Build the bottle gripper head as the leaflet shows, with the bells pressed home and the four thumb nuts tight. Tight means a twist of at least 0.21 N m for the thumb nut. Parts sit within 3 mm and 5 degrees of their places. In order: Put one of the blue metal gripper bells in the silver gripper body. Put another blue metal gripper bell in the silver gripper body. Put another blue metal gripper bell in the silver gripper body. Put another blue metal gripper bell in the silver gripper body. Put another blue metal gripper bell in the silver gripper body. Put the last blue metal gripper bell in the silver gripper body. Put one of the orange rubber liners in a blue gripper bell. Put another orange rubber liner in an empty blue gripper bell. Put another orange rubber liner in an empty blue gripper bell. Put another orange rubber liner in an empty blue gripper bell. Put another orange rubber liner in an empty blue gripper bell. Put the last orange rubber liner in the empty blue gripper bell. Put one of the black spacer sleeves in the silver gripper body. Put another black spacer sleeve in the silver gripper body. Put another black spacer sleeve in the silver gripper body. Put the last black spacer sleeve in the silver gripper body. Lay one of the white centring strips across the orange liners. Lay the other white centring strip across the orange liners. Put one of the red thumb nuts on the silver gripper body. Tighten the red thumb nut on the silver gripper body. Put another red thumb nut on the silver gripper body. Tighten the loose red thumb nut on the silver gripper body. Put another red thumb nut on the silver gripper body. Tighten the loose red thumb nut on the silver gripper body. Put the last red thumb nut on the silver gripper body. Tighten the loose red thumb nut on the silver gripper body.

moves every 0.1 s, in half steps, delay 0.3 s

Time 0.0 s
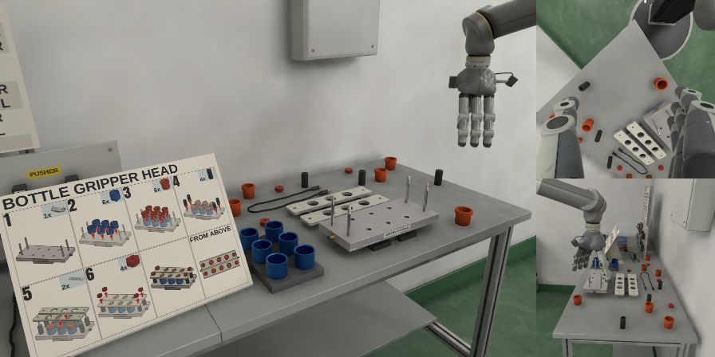C521 R641568523500600500474500403152t500408676i530590678m500590678r470590678e684481436

hold
B500500506
B500500521
R499500498 B500500538
B500500547
B500500544
R500500500 B500500531
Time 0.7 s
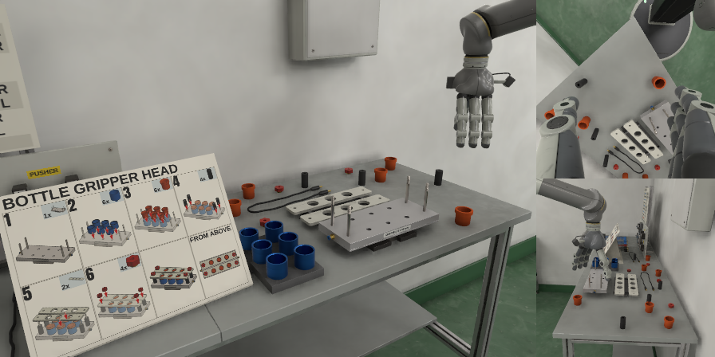C521 R635568519500600500480500402152t500408676i530590678m500590678r470590678e684481435

hold
R501500502 B500500502
B500500501
B500500504
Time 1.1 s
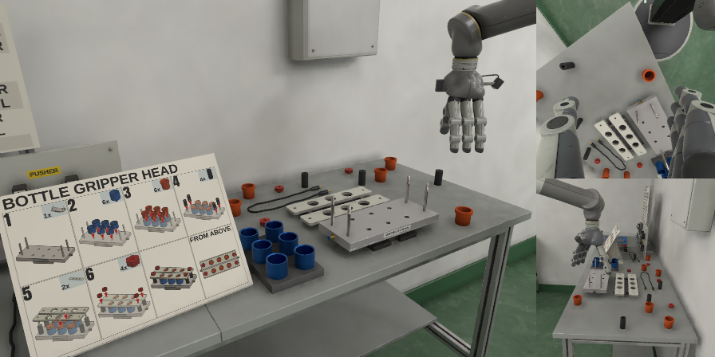C521 R627568512500600500489500401152t500408676i530590678m500590678r470590678e683481433

B500500506
B500500507
B500500508
B500500510
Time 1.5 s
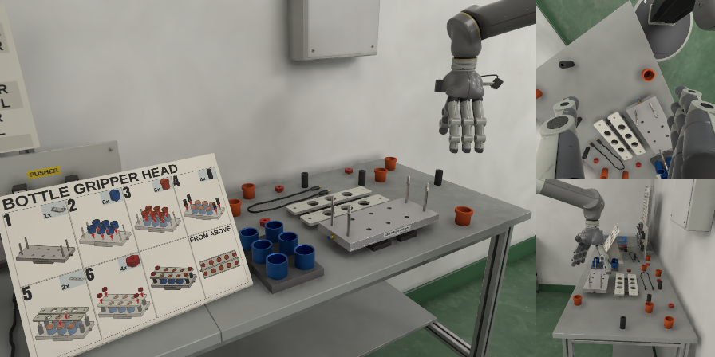C521 R626568512500600500490500400152t500408676i530590678m500590678r470590678e683481433

B500500511
B500500512
B500500513
B500500514
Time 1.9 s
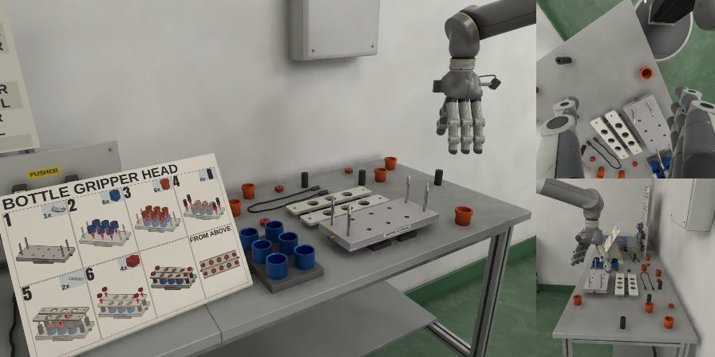C521 R624568510500600500493500400152t500408676i530590678m500590678r470590678e683481433

B500500515
B500500516
B500500516
B500500517
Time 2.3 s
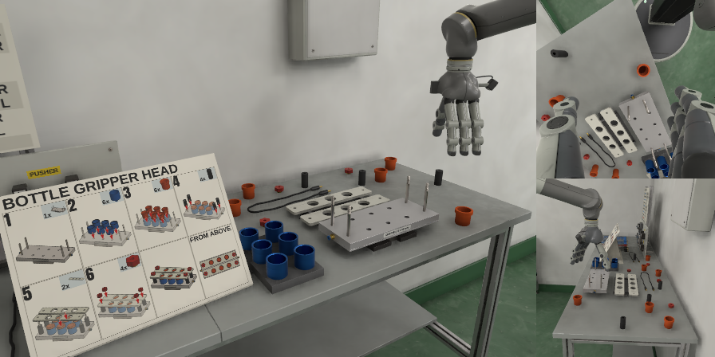C521 R620568506500600500497500400152t500408676i530590678m500590678r470590678e683481432

B500500517
B500500517
B500500517
B500500518
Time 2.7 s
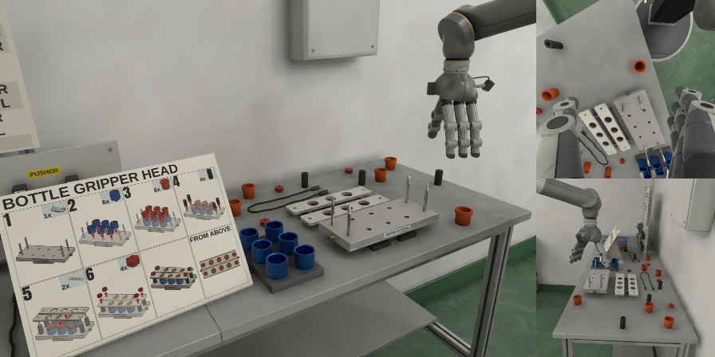C521 R616568502500600500503500400152t500408676i530590678m500590678r470590678e682481431

B500500518
B500500517
B500500516
B500500516
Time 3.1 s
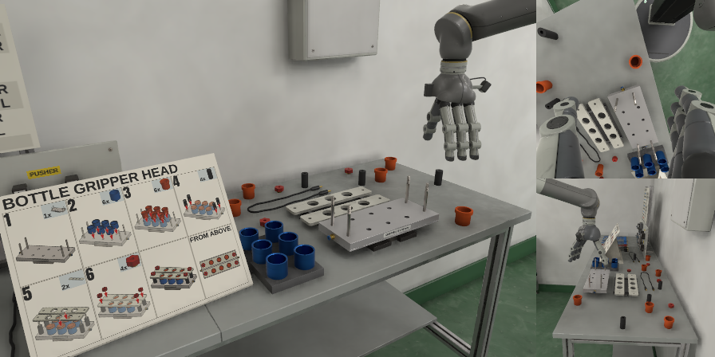C521 R612568497500600500508500400152t500408676i530590678m500590678r470590678e682481430

B500500515
B500500514
B500500513
B500500513
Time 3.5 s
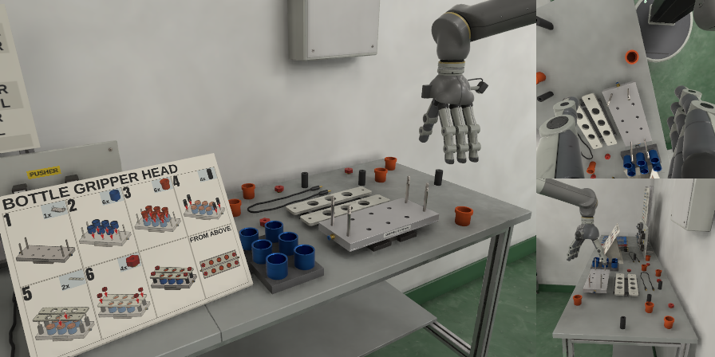C521 R609568493500600500513500401152t500408676i530590678m500590678r470590678e682481429

B500500512
B500500510
B500500509
B500500507
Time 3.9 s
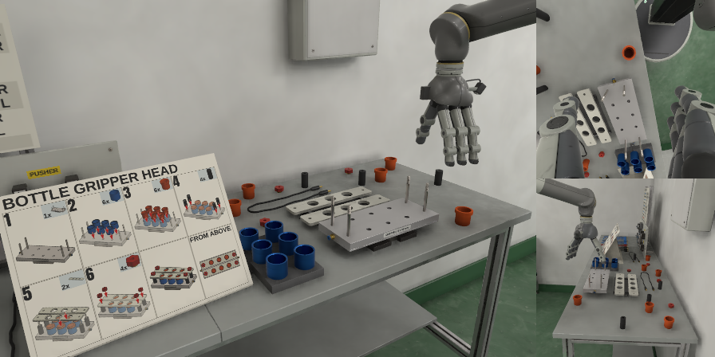C521 R607568489500600500517500401152t500408676i530590678m500590678r470590678e682481428

B500500506
B500500505
hold
B500500501
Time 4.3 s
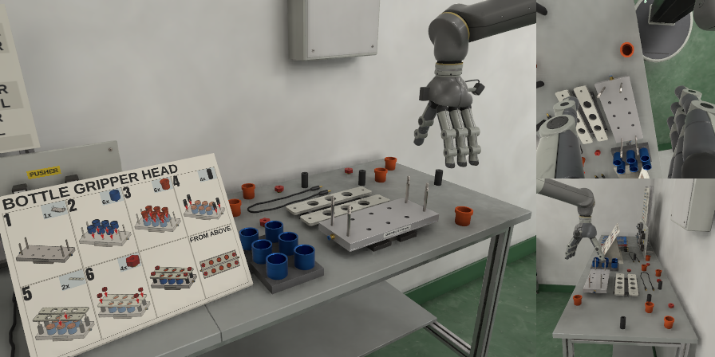C521 R605568487500600500519500402152t500408676i530590678m500590678r470590678e682481427

hold
hold
hold
hold
hold
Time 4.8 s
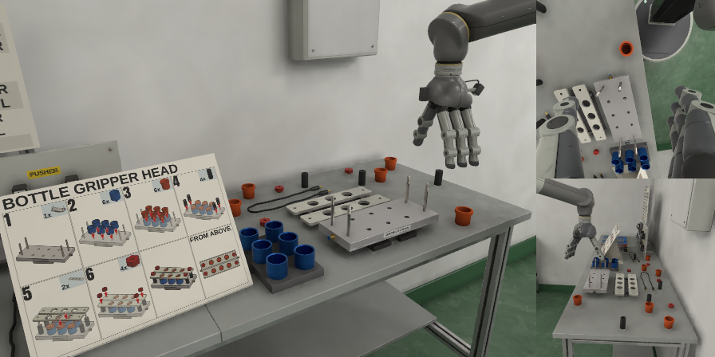C521 R605568486500600500520500402152t500408676i530590678m500590678r470590678e682481427

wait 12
E503501
E521507
E551518
E579528
E593532
E584529
E557520
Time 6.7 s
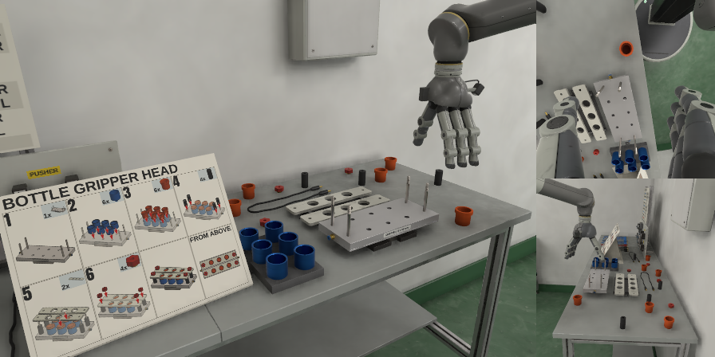C521 R605568486500600500520500402152t500408676i530590678m500590678r470590678e682481427

hold
hold
hold
hold
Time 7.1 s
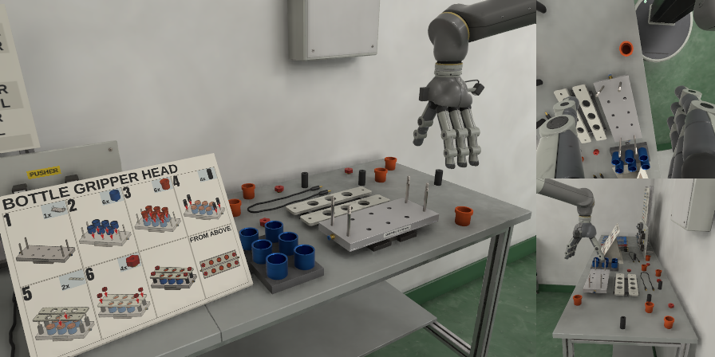C521 R605568486500600500520500402152t500408676i530590678m500590678r470590678e682481427

hold
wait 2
B492500500
B477500500
B462500500
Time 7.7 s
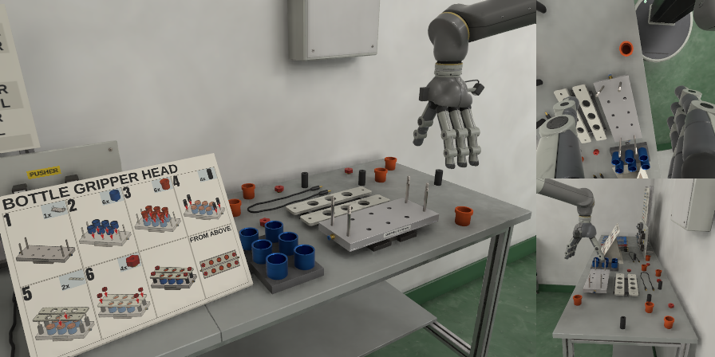C521 R605568486500600500520500402152t500408676i530590678m500590678r470590678e682481427

B453500501
B451500501
B457500501
B470500500
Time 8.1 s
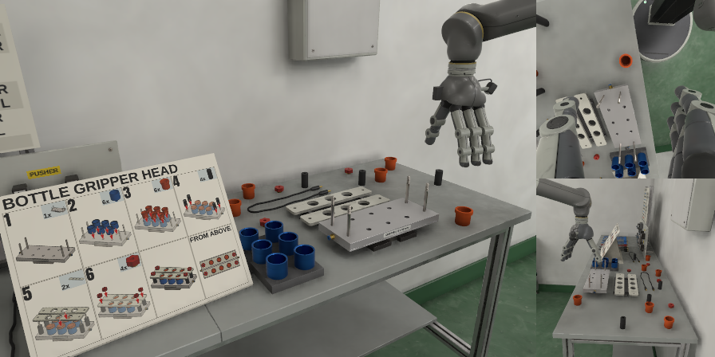C521 R619568489500600500520500402152t500408676i530590678m500590678r470590678e697481430

B486500501
B496500507
B497500519
B495500534
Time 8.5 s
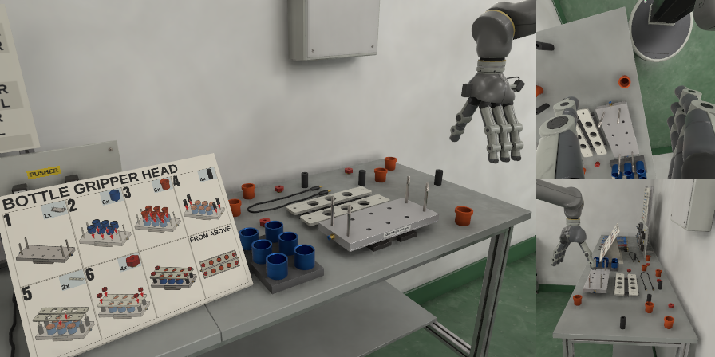C521 R633568492500600500520500402152t500408676i530590678m500590678r470590678e710481433

R503498499 B492500547
R499500497 B490499558
R499500497 B489499566
B489499570
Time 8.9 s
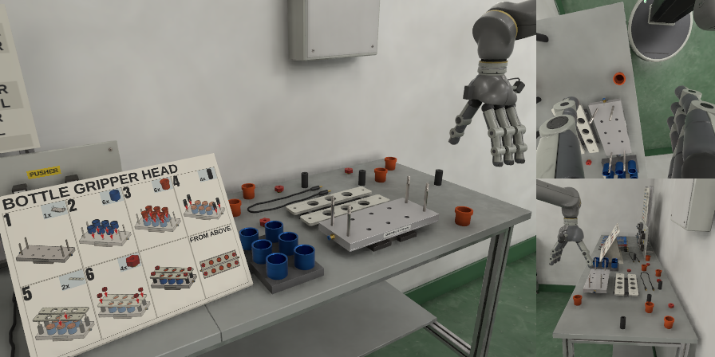C521 R629568483500600500529500404152t500408676i530590678m500590678r470590678e712481431

B488499571
B488499569
B489499564
B491499556
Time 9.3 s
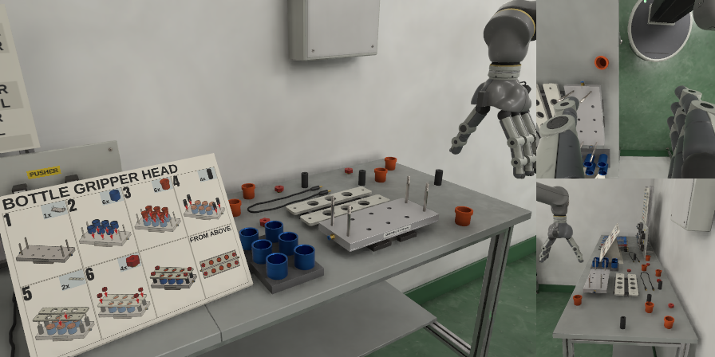C521 R626568462500600500548500412152t500408676i530590678m500590678r470590678e718481429

B493499546
B495500532
R500500503 B497500518
B501500506
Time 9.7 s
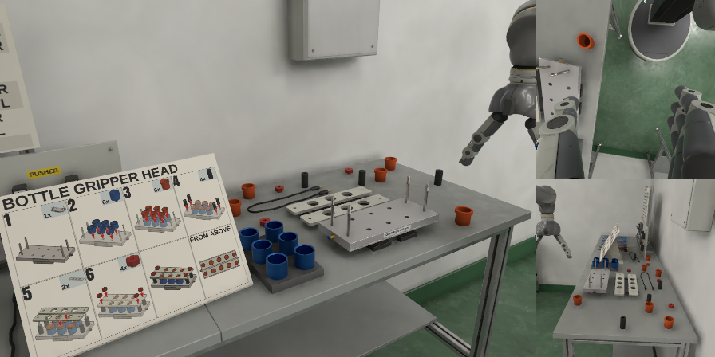C521 R627568444500600500563500422152t500408676i530590678m500590678r470590678e723481428

B508500500
B518500499
B529500500
B538500501
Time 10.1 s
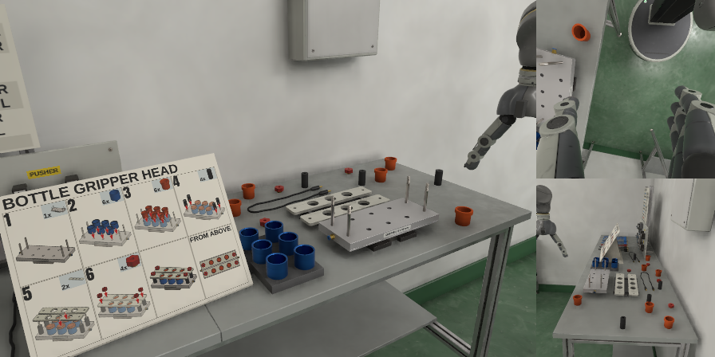C521 R626568441500600500565500424152t500408676i530590678m500590678r470590678e722481427

B546500502
B553500502
B559500501
B563500501
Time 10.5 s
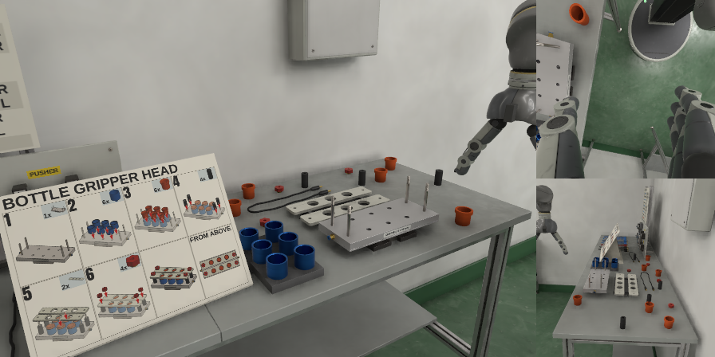C521 R614568430500600500565500424152t500408676i530590678m500590678r470590678e710481417

B566500501
B567500501
B567500500
B564500500
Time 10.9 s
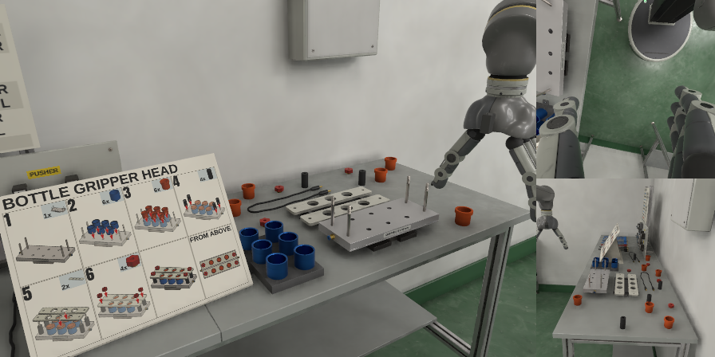C521 R593568412500600500565500424152t500408676i530590678m500590678r470590678e690481399

B560500501
B556500501
B549500500
B541500500
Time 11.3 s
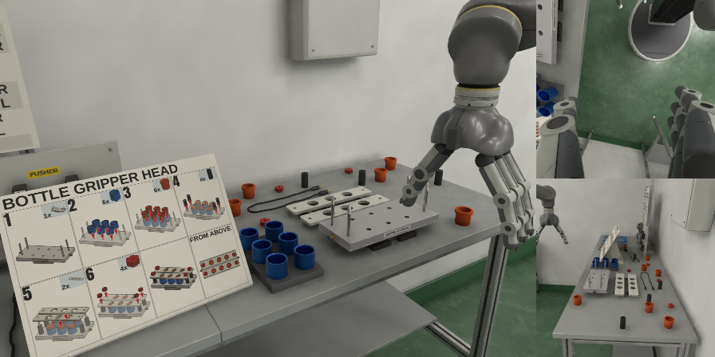C521 R569568391500600500566500425152t500408676i530590678m500590678r470590678e668481381

B532500501
B523500500
B513500500
B504500499
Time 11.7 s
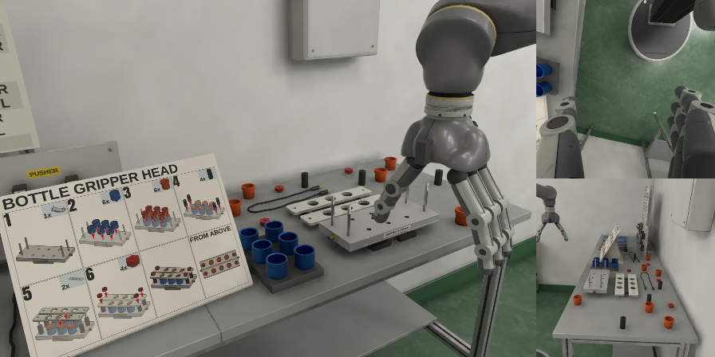C521 R558568381500600500566500425152t500408676i530590678m500590678r470590678e654481368

B501500494
B503500488
B506500482
B508500476
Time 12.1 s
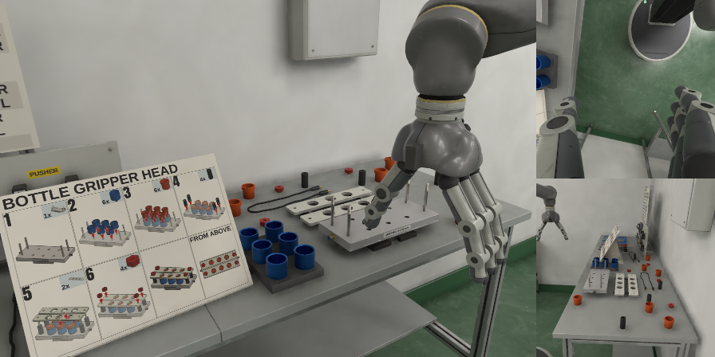C521 R555568379500600500565500424152t500408676i530590678m500590678r470590678e652481366

R500500503 B509500469
B511499464
B514499459
R500500500 B516499455
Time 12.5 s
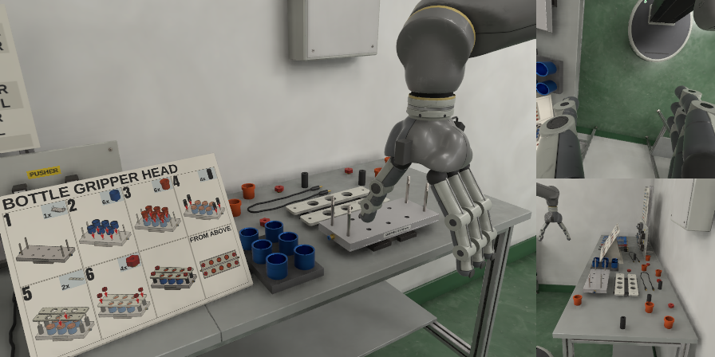C521 R553568385500600500560500420152t500408676i530590678m500590678r470590678e648481365

B517499450
B518499444
B520499439
B521499436
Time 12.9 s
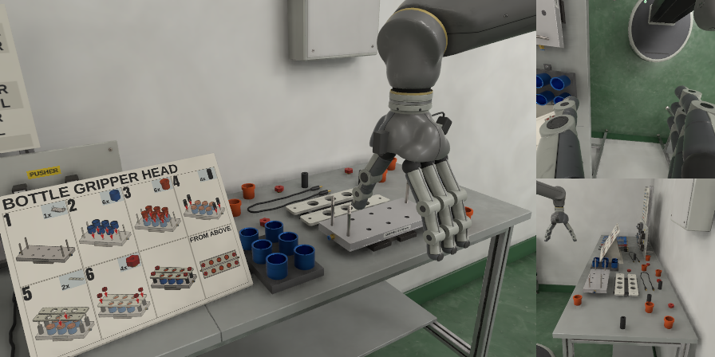C521 R550568398500600500548500412152t500408676i530590678m500590678r470590678e642481364

B523498432
B524498428
R499500502 B524498427
B525498424
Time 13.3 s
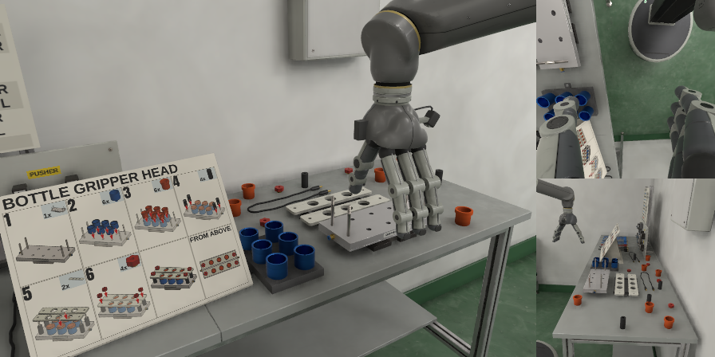C521 R549568415500600500530500404152t500408676i530590678m500590678r470590678e632481365

B526498421
B527498419
B528498418
B528497417
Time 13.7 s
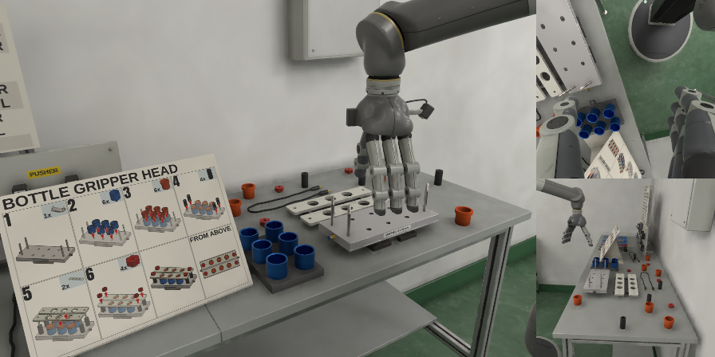C521 R552568436500600500506500400152t500408676i530590678m500590678r470590678e621481367

B527497416
B527497418
B527497420
B527497420
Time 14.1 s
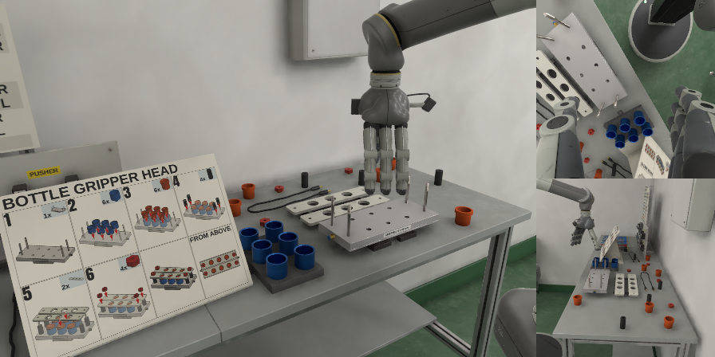C521 R562568457500600500480500402152t500408676i530590678m500590678r470590678e610481373

B527497421
B526498424
B524498426
B524498427
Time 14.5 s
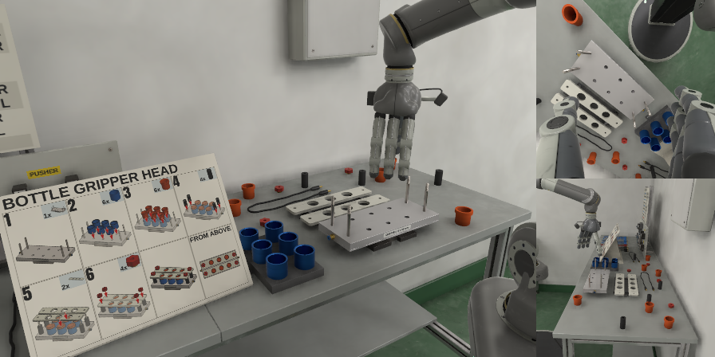C521 R575568475500600500456500410152t500408676i530590678m500590678r470590678e601481381

B523498430
B522498434
B520498438
B519498442
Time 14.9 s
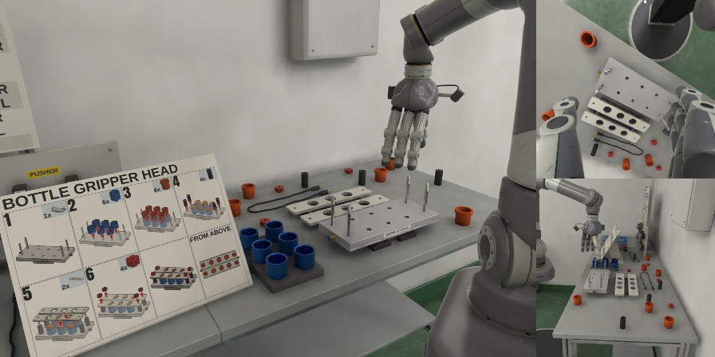C521 R592568489500600500435500424152t500408676i530590678m500590678r470590678e595481390

B517498447
B515498452
B514498457
B512498462
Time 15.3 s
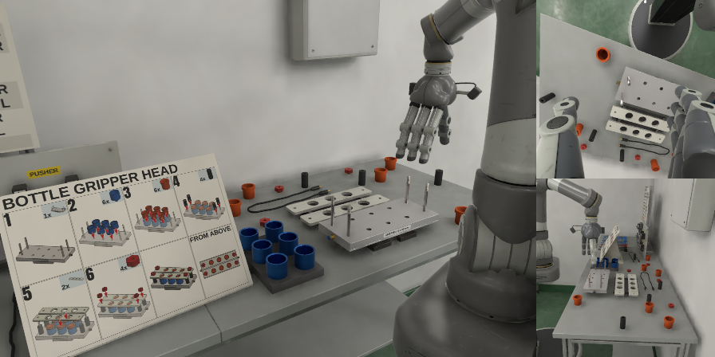C521 R605568495500600500424500435152t500408676i530590678m500590678r470590678e591481399

B510498469
R499500499 B508498474
B507499479
B505499485
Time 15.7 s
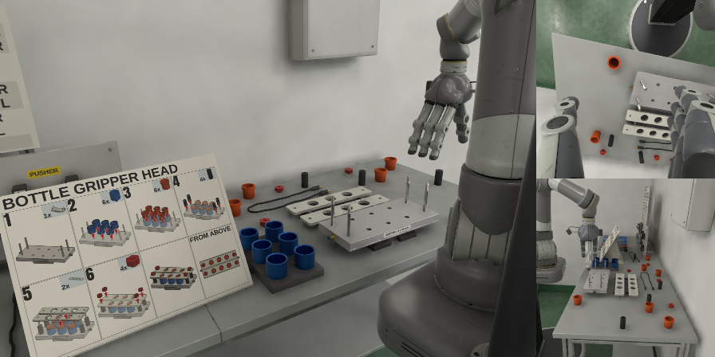C521 R615568498500600500417500444152t500408676i530590678m500590678r470590678e590481404

R497500500 B502499491
hold
hold
hold
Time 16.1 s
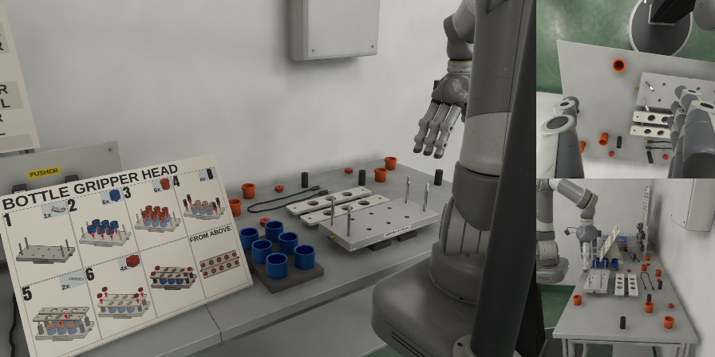C521 R618568499500600500415500448152t500408676i530590678m500590678r470590678e590481406

hold
hold
hold
hold
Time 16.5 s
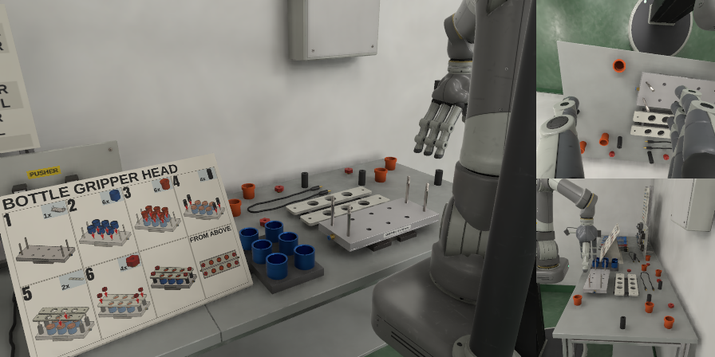C521 R619568499500600500415500448152t500408676i530590678m500590678r470590678e590481406

Ri500501499r500501499 B500500500
Ri500509496r500509496
Ri500517491r500517491
Ri500526485r500526485
Ri500521487r500521487
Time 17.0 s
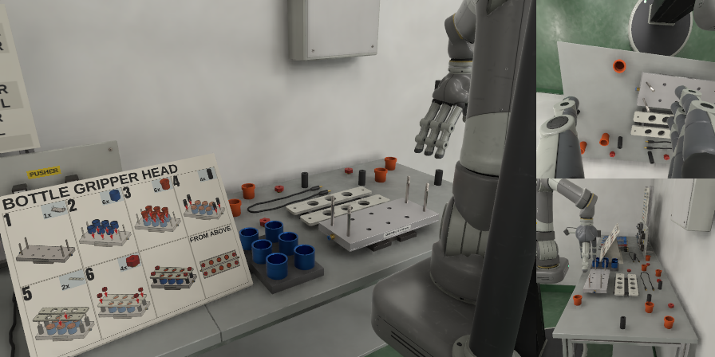C521 R619568499500600500414500448152t500408676i530591678m500590678r470591678e590481406

Ri500515490r500515490
Ri500510492r500510492
hold
hold
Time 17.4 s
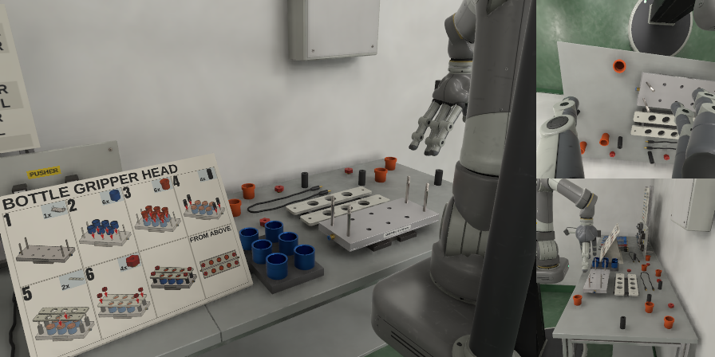C521 R619568499500600500414500448152t500407676i530617663m500590678r470617663e590481406

R496500499500504500500t500507500m500494500
R491502498500508500500t500512500m500488500
R486504495500514500500t500511500m500489500
R481504492500522500500t500509499m500490499
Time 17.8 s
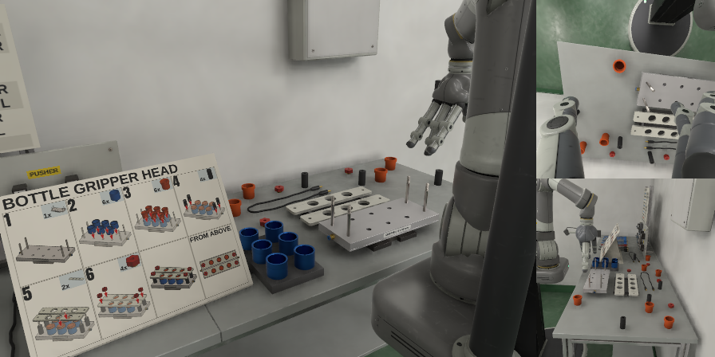C521 R618568499500600500414500449152t500409676i530622659m500588678r470622659e590481406

R475504490500528500500t500507499m500490499
R470504490500532500500t500507500m500489500
R469506488500534500500t500507500m500488500
R467506490500534500500t500507500m500488500
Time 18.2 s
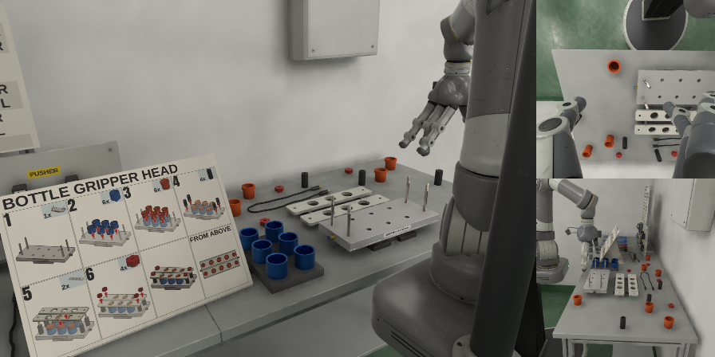C521 R614569497500600500407500463127t500422676i530622659m500573678r470622659e588481404

R470508490500534500500t500508500m500488500
R472506491500534500500t500508499m500488500
R470508490499534502500t500508499m500488500
R470508490500534500500t500509500m500495500
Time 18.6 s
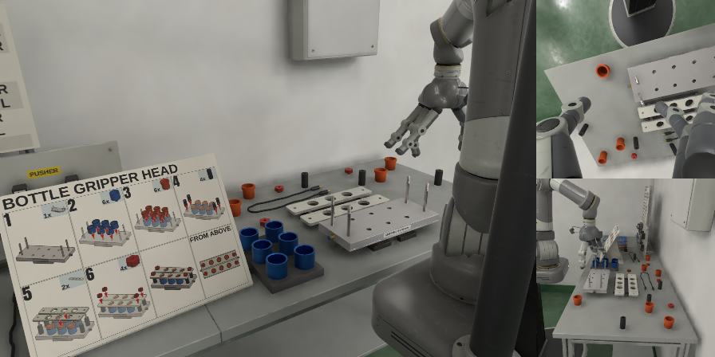C521 R607571495501600500401501489105t500430676i530622659m500558678r470622659e586481401

R470508490500532500500t500509500m500495500
R471510488500532500500t500510500
R470510490500534500500t500510500m500497500
R469508488502534501500t500510500
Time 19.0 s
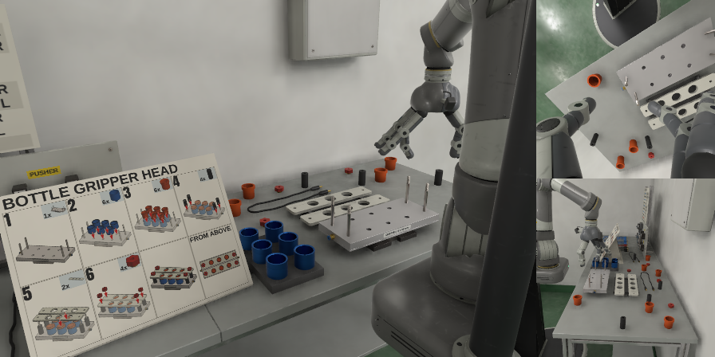C521 R601572493501600500401501516086t500440676i530622659m500549678r470622659e584481398

R469506488502534501500t500505500i500501499m500488499r500501499
R470506490499532502500i500502498m500499500r500502498
R472510491499532502500t500505499m500494499r500502498
R472512491500534500500t500502500i500504496m500505500r500504496e485502491
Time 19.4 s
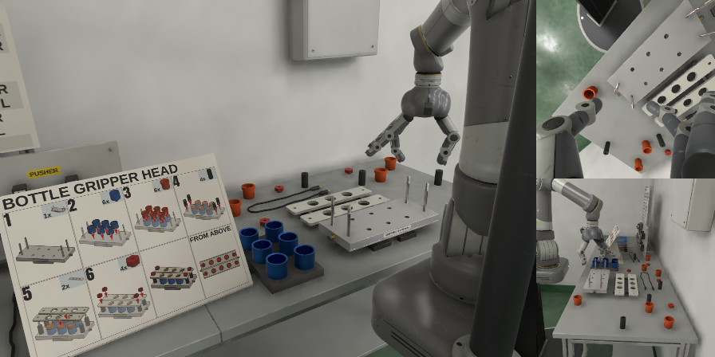C521 R593574490501600500410500544067t500450676i530622660m500541678r470622660e582482395

R470508490500534500500
R472508491500534500500
R472508491500534500500i500505496
R470508487500534500500i500503497r500505496
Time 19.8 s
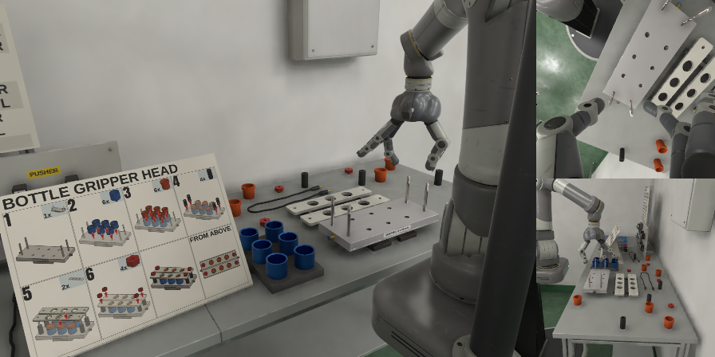C521 R588576488501600500423501564068t500452676i530622660m500543678r470622660e579482393

R467508487502532501500
R467508487500532503500r500502498
R470508490499534502500
R470508490500534500500
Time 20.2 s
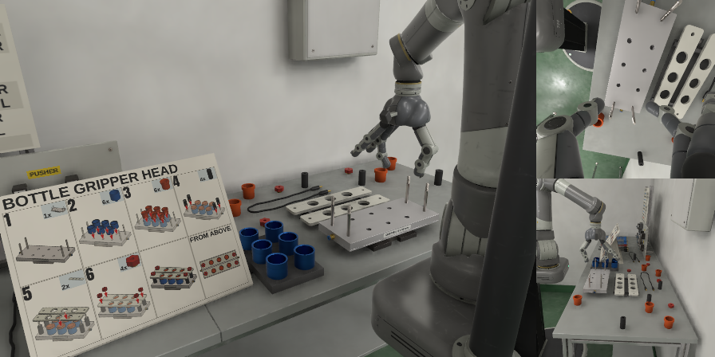C521 R581578485501600500442500581069t500452676i530624657m500545678r470625657e577483390

R469508488500534500500
R469508488500532500500
R473506492500528500500
R478504493500524503500
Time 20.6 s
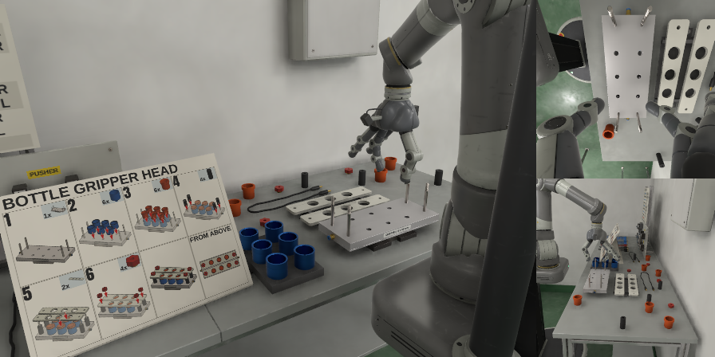C521 R574580483500600500466500594069t500452676i530624657m500545678r470625657e575483388

R484504495500518503500
R491502498500510500500
R496502499500504500500
hold
